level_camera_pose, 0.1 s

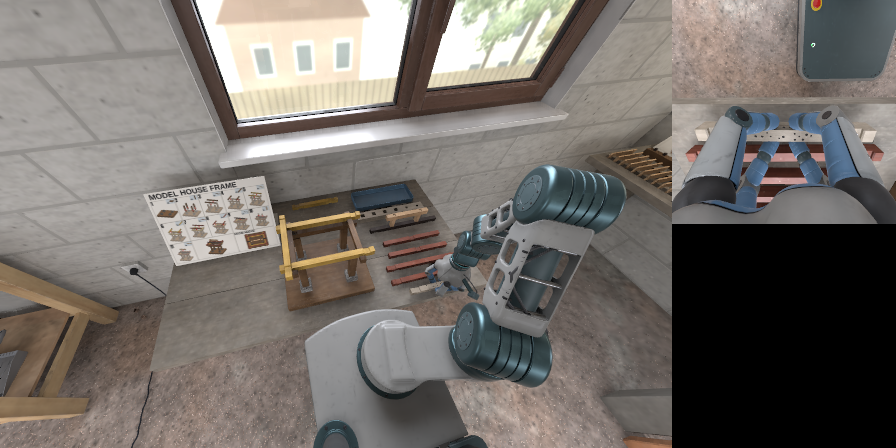R 383 783 337, 0 100 0, -85 0 52, 26, tips 0 -22 157, 22 0 157, 0 23 157, -23 0 157. Base. Head -14 52. Camera 822, 0 78 62, 100 0 0
R596696334500600500415500552026t500500500i500500500m500500500r500500500 B500500500 E500500

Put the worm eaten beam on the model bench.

R596698334500600500415500552011t500507497i490501496m503490496r511501495
